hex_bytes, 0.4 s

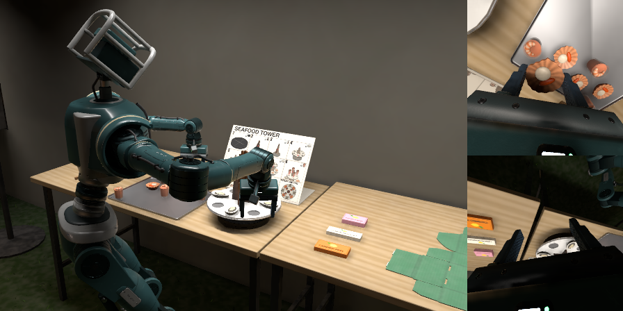R 76 597 1205, 0 95 32, -100 0 -1, 82. L -166 669 1742, 0 100 0, -99 0 13, 61. Base. Camera 1543, 0 32 95, 100 0 0

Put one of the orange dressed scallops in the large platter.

80080080080080080040C8AD3A47C57F67FE95B774800800800
